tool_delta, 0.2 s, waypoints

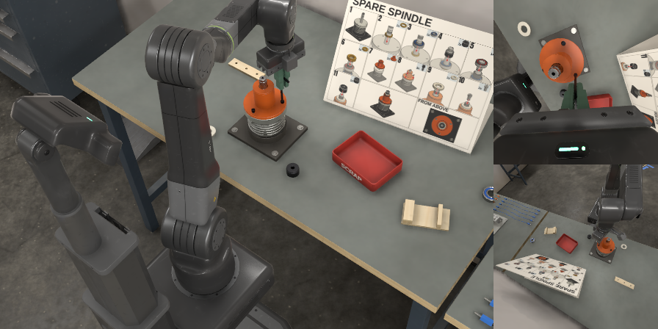R -10 1155 1167, 0 100 0, 81 0 58, 4. Base. Camera 1349, -7 78 62, 100 9 0

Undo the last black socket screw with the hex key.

R502504500501500391496 B500500500
